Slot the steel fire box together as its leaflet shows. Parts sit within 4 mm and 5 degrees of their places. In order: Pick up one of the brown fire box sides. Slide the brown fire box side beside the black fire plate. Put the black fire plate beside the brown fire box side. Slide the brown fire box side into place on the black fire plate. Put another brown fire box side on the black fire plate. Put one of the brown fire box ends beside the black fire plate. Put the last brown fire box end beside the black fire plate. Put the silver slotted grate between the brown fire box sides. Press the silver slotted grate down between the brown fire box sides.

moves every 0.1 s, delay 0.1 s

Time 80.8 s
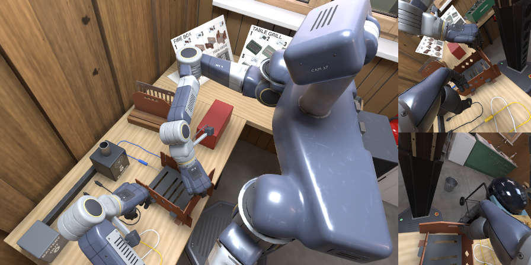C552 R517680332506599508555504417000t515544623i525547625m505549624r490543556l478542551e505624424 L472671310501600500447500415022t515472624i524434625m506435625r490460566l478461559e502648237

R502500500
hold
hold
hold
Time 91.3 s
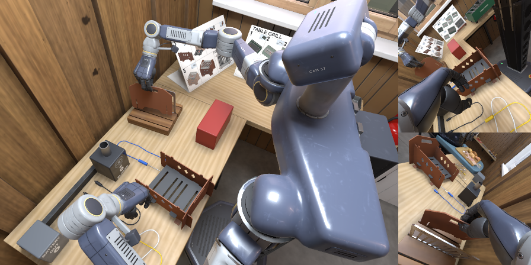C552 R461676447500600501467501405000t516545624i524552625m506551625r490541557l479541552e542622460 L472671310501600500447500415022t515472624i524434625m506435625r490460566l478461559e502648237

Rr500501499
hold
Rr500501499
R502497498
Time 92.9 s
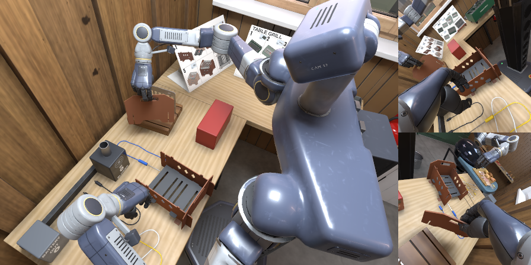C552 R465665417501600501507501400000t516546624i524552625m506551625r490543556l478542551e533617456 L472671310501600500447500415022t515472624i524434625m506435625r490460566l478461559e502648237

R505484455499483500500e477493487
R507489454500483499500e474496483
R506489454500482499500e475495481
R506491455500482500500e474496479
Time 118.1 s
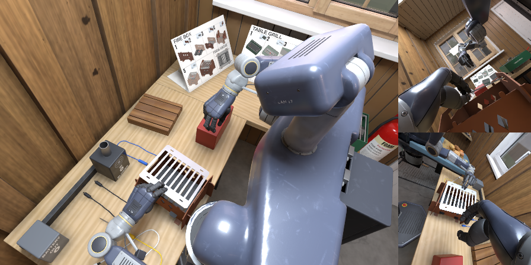C552 R531661385500600500426500432022t515529624i523565625m506566625r490540566l478539560e622613423 L486687332549552570467585459000t514461624i523447625m507446625r490457555l478458551e512687247

L496501494
L495500494
L495500494
L496500495499499500500t504484494i499502499m500511494
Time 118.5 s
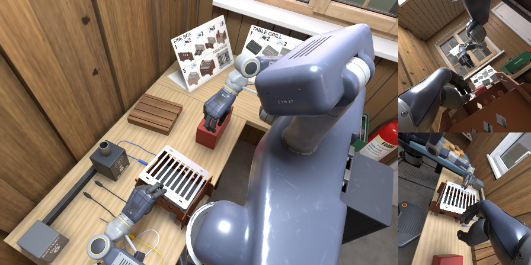C552 R531661385500600500426500432022t515529624i523565625m506566625r490540566l478539560e622613423 L485687331550552570467585459000t513461624i524448624m505445626r490457555l478458551e511687247

L496500496
hold
hold
hold
L496499496499501501500t504484494m500512493
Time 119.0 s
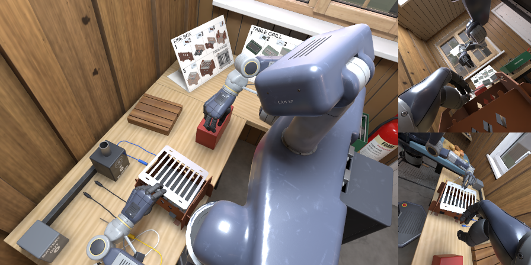C552 R531661385500600500426500432022t515529624i523565625m506566625r490540566l478539560e622613423 L485688331550552570468586460000t513461624i524447624m506445626r490457555l478458551e511687247

L497499496499502501500
L497500496498502500500
L497500496498503500500
hold
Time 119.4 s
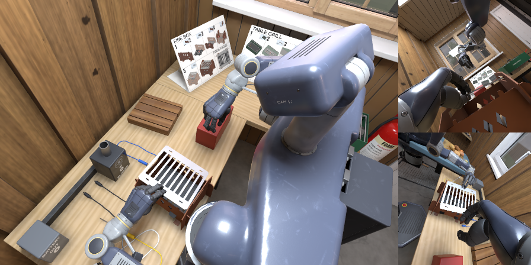C552 R531661385500600500426500432022t515529624i523565625m506566625r490540566l478539560e622613423 L485688331551552569467586461000t516461624i524447624m507445625r490457555l478458551e510687246

L497500495499502501500
L497500494
L496499494
L496499494
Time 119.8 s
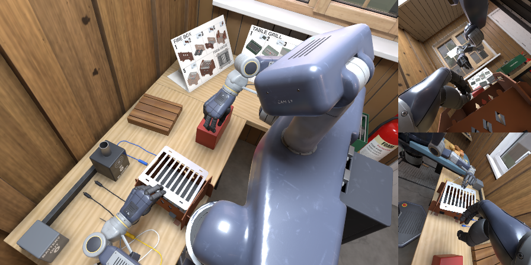C552 R531661385500600500426500432022t515529624i523565625m506566625r490540566l478539560e622613423 L485688330553552567465586462000t516461624i524447624m507446625r490457555l478458551e507686246

L496499494
L495499494
L495499494
L496500494498500500500
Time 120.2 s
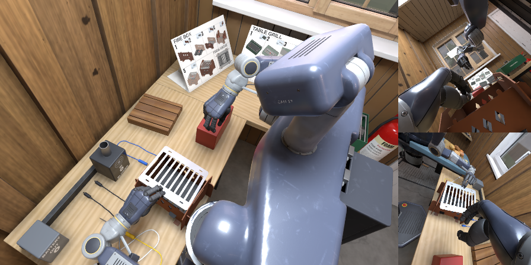C552 R531661385500600500426500432022t515529624i523565625m506566625r490540566l478539560e622613423 L484688329553552567465586462000t516461624i524447624m507445625r490457555l478458551e507686246

L496500494
L498500495t501487495i498506498m499505498
L500500497
L500500498
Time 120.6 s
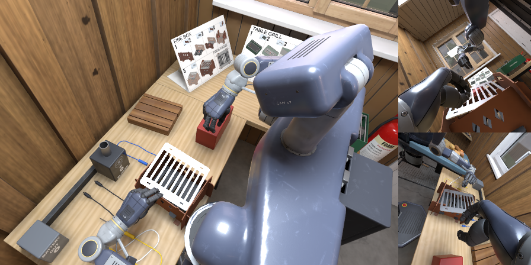C552 R530660384500600500426500432022t515529624i523565625m506566625r490540566l478539560e622613423 L482688327553552566465585461000t516456623i523447624m506451622r490457555l478458551e506685245

hold
Lt501488495
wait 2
L500500499
L499499499500501500500
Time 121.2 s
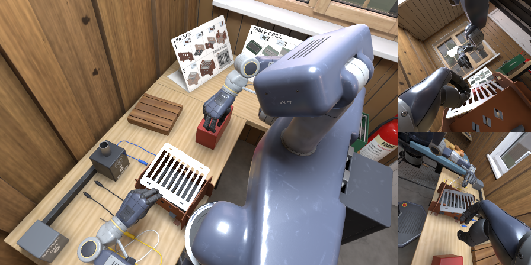C552 R531660384500600500426500432022t515529624i523565625m506566625r490540566l478539560e622613423 L482688327553553566465585460000t516456623i523448625m506450623r490457555l478458551e506685245

L499499500500503500500
L498500502500504500500
L497500502500504500500
L497499501500504500500
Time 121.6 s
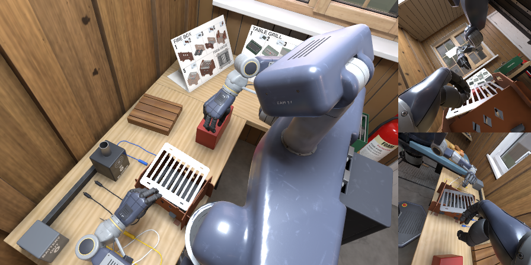C552 R531660384500600500426500432022t515529624i523565625m506566625r490540566l478539560e622613423 L481688327556553564464585462000t516456623i523448625m506450623r490457555l478458551e502684245

L498499501500504500500
L498500502501504500500
L498500502501504500500
L498500501500504500500
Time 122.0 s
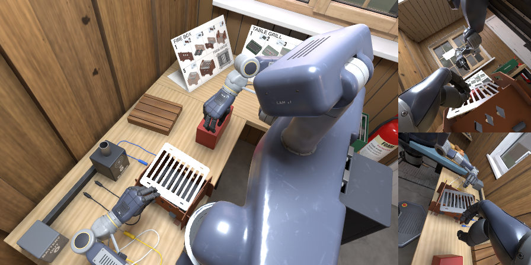C552 R531660384500600500426500432022t515529624i523565625m506566625r490540566l478539560e622613423 L480688328560552560461585464000t516456623i523448625m506450623r490457555l478458551e496683245

L498500500500503500500
L499500499
L499499497
L499499497
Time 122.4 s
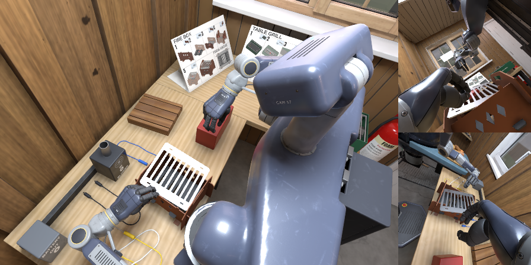C552 R530660384500600500426500432022t515529624i523565625m506566625r490540566l478539560e622613423 L479688328563552558460585466000t516456623i523448625m506450623r490457555l478458551e493682246

L499500497
L499500497
L499499497
L499499497
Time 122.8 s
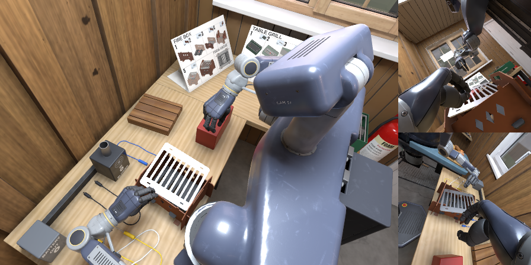C552 R531660384500600500426500432022t515529624i523565625m506566625r490540566l478539560e622613423 L478688327563552558460585466000t516456623i523448625m506450623r490457555l478458551e492681246

L499500497e497497497
L499500497
L499499497
L500499497
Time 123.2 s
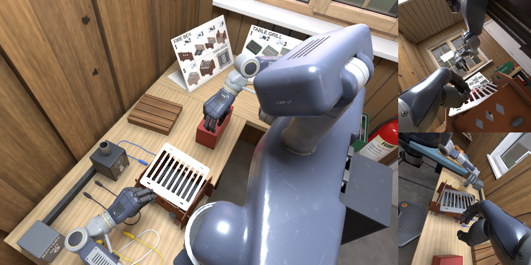C552 R531660384500600500426500432022t515529624i523565625m506566625r490540566l478539560e622613423 L477688326563552558460585466000t516456623i523448625m506450623r490457555l478458551e492681245

L500500497
L500500498
L499500498
hold
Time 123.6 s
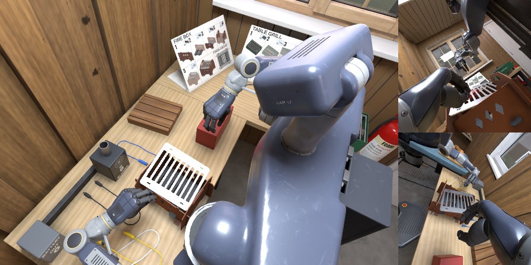C552 R531660384500600500426500432022t515529624i523565625m506566625r490540566l478539560e622613423 L477688325562552558460585466000t516456623i523448625m506450623r490457555l478458551e492680245

hold
hold
L500499499500501500500
L500499500
L499500501500502501500
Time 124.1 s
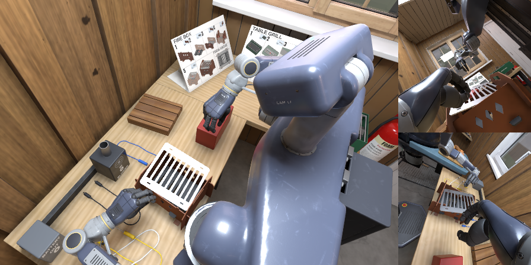C552 R531660384500600500426500432022t515529624i523565625m506566625r490540566l478539560e622613423 L476688325563552557460585467000t516456623i523448625m506450623r490457555l478458551e491680245

L498500502500504501500
L498499503500504500500
L498499503500504500500
L498499502500504500500
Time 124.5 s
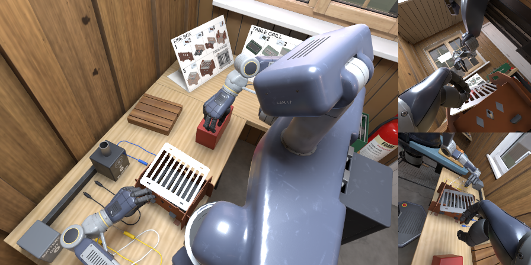C552 R531660384500600500426500432022t515529624i523565625m506566625r490540566l478539560e622613423 L476688326565553555458585468000t516456623i523448625m506450623r490457555l478458551e487679246

L498500502500504500500
L498500502500504500500
L497500502500504500500
L498500501500503500500
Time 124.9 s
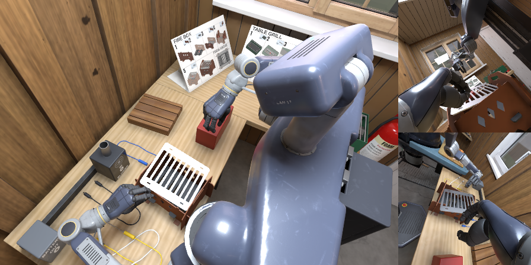C552 R531660384500600500426500432022t515529624i523565625m506566625r490540566l478539560e622613423 L474688327569553550456585471000t516456623i523448625m506450623r490457555l478458551e481676249

L499499499
L499499498
L499500498
L500500498
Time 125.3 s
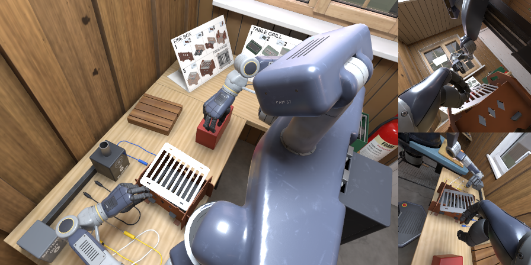C552 R531660384500600500426500432022t515529624i523565625m506566625r490540566l478539560e622613423 L473688327570553548455585472000t516456623i523448625m506450623r490457555l478458551e480676250

hold
hold
L501500499
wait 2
L500499500500501500500
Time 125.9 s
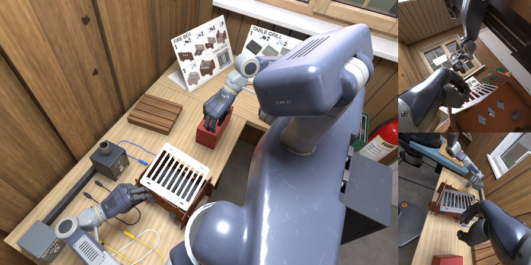C552 R531660384500600500426500432022t515529624i523565625m506566625r490540566l478539560e622613423 L473688327570553548455585472000t516456623i523448625m506450623r490457555l478458551e480676250

L500499500500502500500
L499500501500503500500
L498500502500503500500
L498500503500504500500
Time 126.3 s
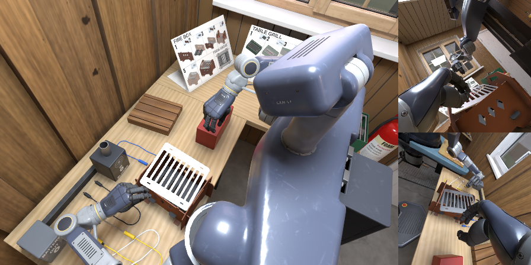C552 R531660384500600500426500432022t515529624i523565625m506566625r490540566l478539560e622613423 L472688327572553546455585473000t516456623i523448625m506450623r490457555l478458551e478675251

L498499503501504500500
L498499503501504500500
L498499503500504500500
L498499503500504501500
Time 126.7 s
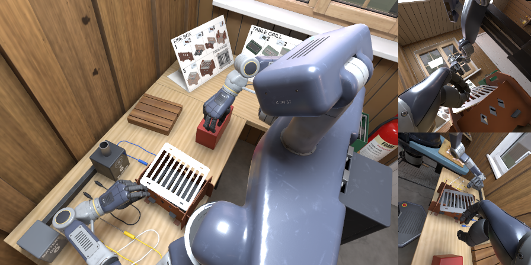C552 R531660384500600500426500432022t515529624i523565625m506566625r490540566l478539560e622613423 L471688329575552541453585477000t516456623i523448625m506450623r490457555l478458551e473673255

L499500502500504501500
L499500501500503500500e491494505
Le493494502
L499499498
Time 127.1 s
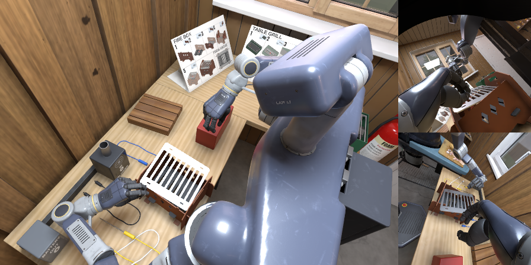C552 R531661384500600500426500432022t515529624i523565625m506566625r490540566l478539560e622613423 L470688330576553538452585479000t516456623i523448625m506450623r490457555l478458551e470671257

L499500497500500500500
hold
hold
hold
R500502498499499502500 L501494499t501491496i499505498m500502499r500501501l500500501
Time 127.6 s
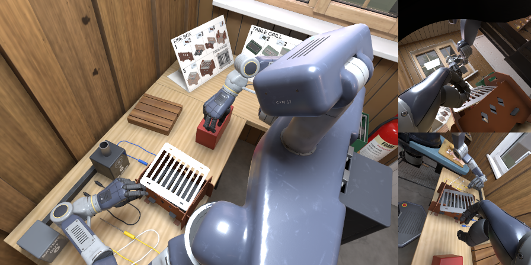C552 R531660384500600500426500432022t515529624i523565625m506566625r490540566l478539560e622613423 L470688329576552538452585479000t516456623i523448625m506450623r490457555l478458551e470670257

R499505497497497504500 L501488498t500501499i500498500m500495501r500502504l500500503e497496495
R499510495494495507500 L500480497499499501500t499512501i501490501m500488502r500502507l501502506e496493491
R498515494492494510500 L500474494497498503500t499515502i501488501m500486502l501502507
R497517493492493512500 L499474487493495509500i501490501
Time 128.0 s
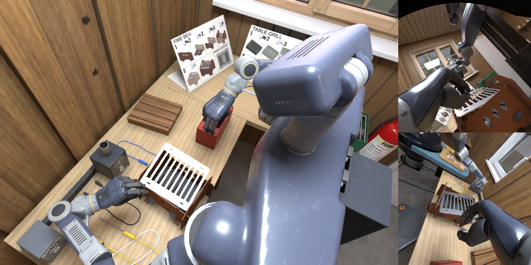C552 R530663383494600494430492429022t515529624i523565625m506566625r490540566l478539560e624620422 L470683329576553538451585478000t516458622i523445625m506445624r490459559l478459554e469669255

R497518492492492512500 L497478480489491514500t500507501r500500502l500501503
R496518491491492513500e504530486 L496481475486489517500m500498500r500500502
R495518491490492513500e502506495 L496482473484488518500r500500502e506478461
R495518493491492512500e499502500 L495483473484487519500r500500502e507474463
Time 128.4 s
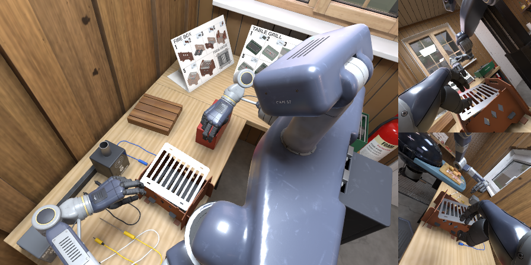C552 R527671379478595479442469425022t515529624i523565625m506566625r490540566l478539560e627637415 L468674321559572535440569459021t515471624i524435626m506435625r490459564l478461559e471664241

R496519494492492512500e496514498 L495484474484487519500e508473467
R495520494491492513500e494525495 L496483475484488519500r500501501e507472470
R495519494491492513500e491530495 L497483475484488519500e507469472
R495519494491492513500e488527498 L497484476484488518500
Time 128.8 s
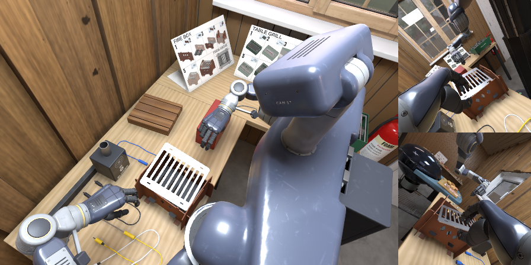C552 R524680375464585461459449425022t515529624i523565625m506566625r490540566l478539560e626643413 L465667309529593522436536433022t515471624i524435626m506435625r490459566l478461559e475651226

R495518493491492512500e486522502 L496486477486489517500
R495518494492492512500e484523500 L497490483490492513500
R496517495492493511500e484525497 L498494490493495508500
R497513496494495508500e487519497 L500497495
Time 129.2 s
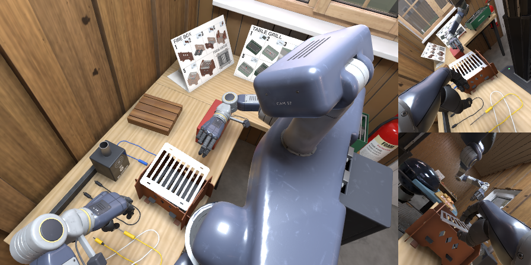C552 R521687372455571445479432430022t515529624i523565625m506566625r490540566l478539560e620655412 L462662299503600504443505418022t515471624i524435626m506434625r490460566l478461559e479639217

R498508497497496505500 L501499498
R499503498499498503500 L501500499500500500500
hold
hold
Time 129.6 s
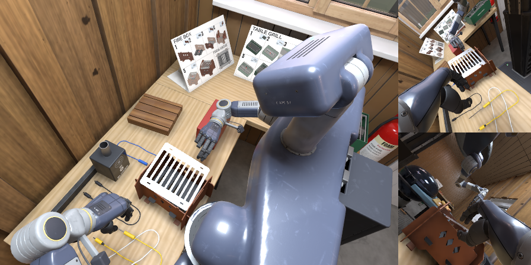C552 R520691370453562438490426434022t515529624i523565625m506566625r490540566l478539560e616661411 L462661298500600500445500417022t515471624i524435626m506434625r490460566l478461559e479637216

hold
hold
R501500501
hold
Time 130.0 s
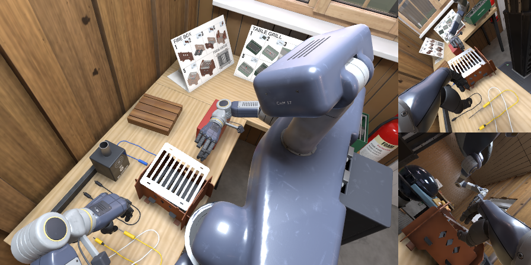C552 R520691371453562438490426433022t515529624i523565625m506566625r490540566l478539560e616661411 L462661298500600500445500417022t515471624i524435626m506434625r490460566l478461559e479637216

R501500501 L502499500
hold
L501500500
hold
R501500499
R500501497
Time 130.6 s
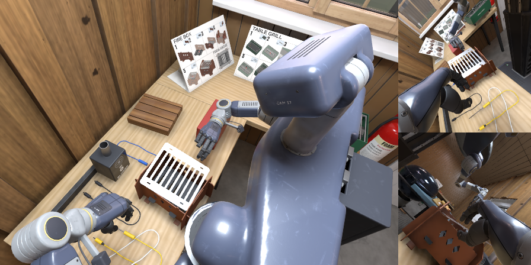C552 R520691371453563438490426433022t515529624i523565625m506566625r490540566l478539560e616661411 L462661298500600500444500417022t515471624i524435626m506434625r490460566l478461559e479637216

R498501495
R497502492
R496502490
R494502488499500499500
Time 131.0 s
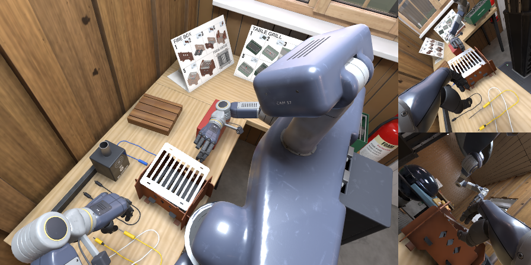C552 R519692369453562438490426433022t515529624i523565625m506566625r490540566l478539560e616662411 L462661298500600500444500417022t515471624i524435626m506434625r490460566l478461559e479637216

R494503488
R495503488
R496502491e496502502
R498501494
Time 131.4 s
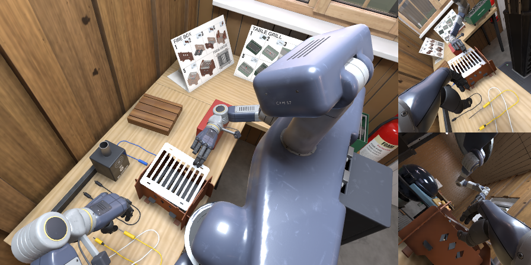C552 R516693364453562437489426434022t515529624i523565625m506566625r490540566l478539560e613664411 L462661298500600500444500417022t515471624i524435626m506434625r490460566l478461559e479637216

R500500497
R501500498
hold
hold
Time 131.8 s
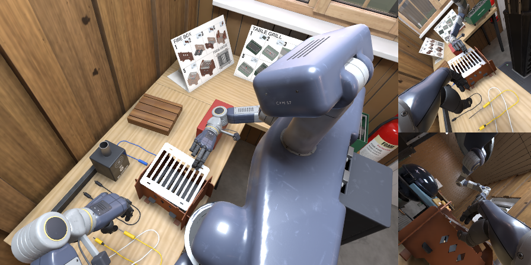C552 R515694362453562437489426434022t515529624i523565625m506566625r490540566l478539560e613664411 L462661298500600500444500417022t515471624i524435626m506434625r490460566l478461559e479637216

Rt500504500i500495500m500495500
hold
Rt500504500i500495500m500495500
Rt500504500i500495500m500495500
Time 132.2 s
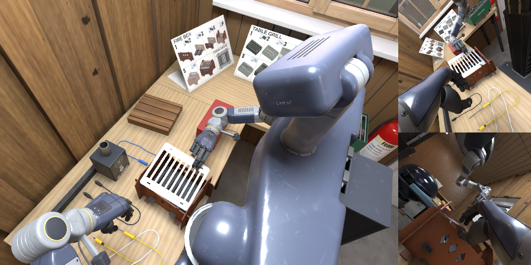C552 R515694362453562437489426434014t515532624i523561625m506561625r490540566l478539560e613664411 L462661298500600500444500417022t515471624i524435626m506434625r490460566l478461559e479637216

Rt500504500i500495500m500495500
Rt500504500i500495500m500495500
Rt500504500i500495500m500495500
Rt500504500i500497500m500495500
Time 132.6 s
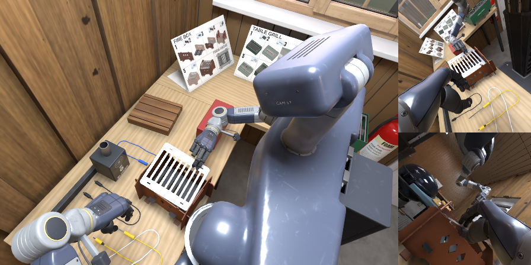C552 R515694362453562437489426434005t515536624i524556626m506556626r490540566l478539560e613664411 L462661298500600500444501417022t515471624i524435626m506434625r490460566l478461559e479637216

Rt500500499m500499500
Rt501507498i499496498m500497498r500500499l500500499
Rt502515495i498492497m499493496r500500497l501500497
Rt502520493i498490496m499490495
Rt502518493i498490496r500500497
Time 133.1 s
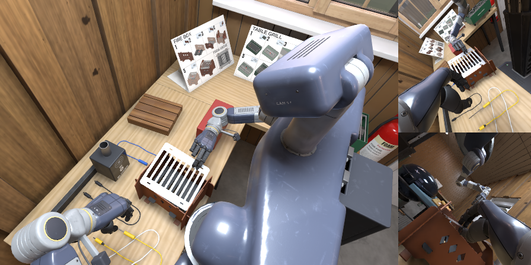C552 R515694362453562437489425434002t515538624i524554626m506555626r490540564l479539558e613664411 L462661298500600500444501417022t515471624i524435626m506434625r490460566l478461559e479637216

Rt502518493i498490496m499489495r500500497l501500497
hold
Rr500500497
R500499500r500500497l500500498
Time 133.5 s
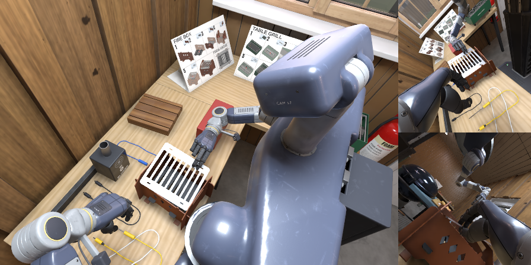C552 R515694362453562437489425435001t515538624i524554625m505555626r490540561l480539555e613665411 L462661298500600500444501417022t515471624i524435626m506434625r490460566l478461559e479637216

R500497500501501499500
R500494498500501497500
R501490497500501496500m500490494r500501498l500501498
R500487496499501495500
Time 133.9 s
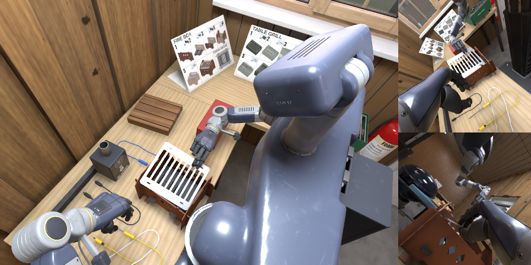C552 R515692362455563437487425435000t515538624i524552625m505554626r490540559l479539553e613664411 L462661298500600500444500417022t515471624i524435626m506434625r490460566l478461559e479637216

R500487496497502494500
R500487496496503494500t503519493i499495498m500490495r499501499l500501499
R499487496496503494500
R499487496496503493500e500493506
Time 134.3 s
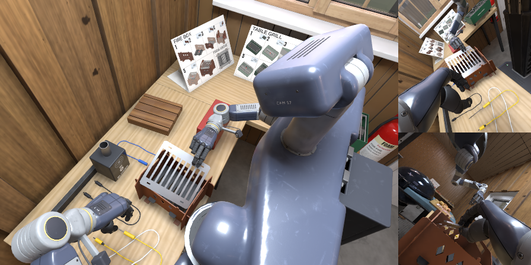C552 R515687360458564436478424438000t514538624i523550624m506554625r490541557l479541551e614662413 L462661298500600500444500417022t515471624i524435626m506434625r490460566l478461559e479637216

R499488496496503493500r500502499l500501500e500493506
R499490496495503494500e500495504
R498491496495504494500e501496503
R498492496496504494500e501497502
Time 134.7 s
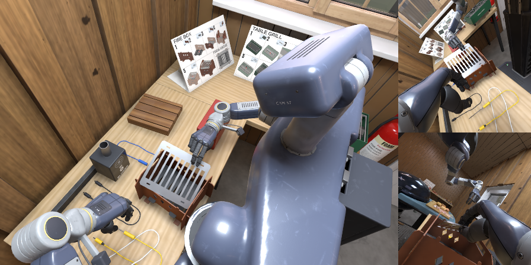C552 R514682358462564433468423445000t514539624i524550624m506555625r490543556l478542551e614659415 L462661298500600500444500417022t515471624i524435626m506434625r490460566l478461559e479637216

R499493497497503495500e500497501
R500495498498502496500e500498501
Re500499500
hold
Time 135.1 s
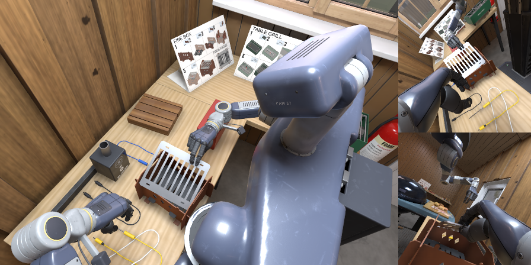C552 R514680357465564432460424449000t514539624i524550624m506555625r490543556l478542551e615658416 L462661298500600500444501417022t515471624i524435626m506434625r490460566l478461559e479637216

Rm499489494
hold
R501499499
L502499500m500501500
L504500505501500500500
L507501513502500499500t500498500i500502500m500502500
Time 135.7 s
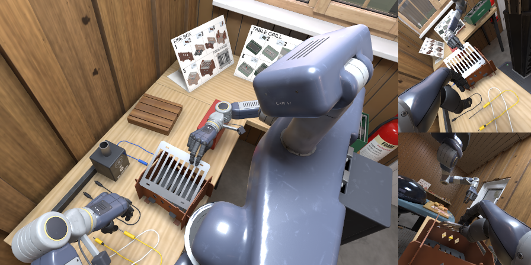C552 R514680357464564432460424449000t514539624i524550624m506555625r490543556l478542551e615658416 L462661298500600501445501417021t515471624i524435626m506435625r490460566l478461559e479637216

L514503525503500498500t500495499i499504499m500502499
L519505536504500497500t500498500i500503500m500502500e485508516
Rt505519492i498496498m500488493 L522506543505500497500t500498500i500502500e482508520
L523507545506500497500t501494498i500503499m500503499r500500498l501500499e481510523
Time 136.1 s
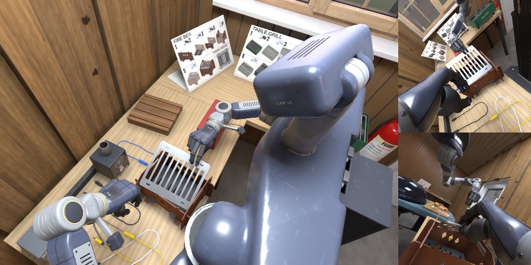C552 R514680357464564432460424449000t514539624i523550624m506555625r490543556l478542551e615658416 L469663314504600506445508417016t515469624i524438626m506437625r490460566l478461559e472641223

L523508545506500496500t500499500i500501500m500501500r500500501l501500500e481511526
L523507544506500496500t500496499i500503499m500502499r500500499e482511528
L523507544506499496500t499502501i500501500m500501501r500500501l500500501e484512530
L523507545506499496500t499498501i500504500m500504501e485512532
